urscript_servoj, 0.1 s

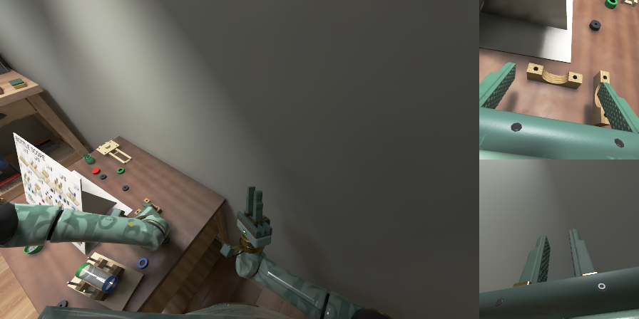R joints 14 6 -63 73 -104 -105 95, 376 -22 1037, 60 0 80, -71 -46 53, 26. L joints 57 48 -113 102 50 -118 7, 379 399 826, 42 70 -58, 86 -50 1, 104. Torso joints 410. Base. Head 3 48. Camera 122 4 1446, 67 3 -74, 5 -100 0
servoj([0.2366, 0.1050, -1.1046, 1.2798, -1.8167, -1.8335, 1.6589]) # right
rq_move(196) # right
servoj([0.9954, 0.8306, -1.9799, 1.7799, 0.8729, -2.0522, 0.1220]) # left
rq_move(15) # left
set_torso([0.410])
set_base([0.000, 0.000, 0.0000])
set_head([0.0516, 0.8331])

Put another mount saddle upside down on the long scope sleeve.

servoj([0.9933, 0.8239, -1.9857, 1.7520, 0.8559, -2.0193, 0.1075]) # left
set_base([0.000, 0.000, -0.0001])
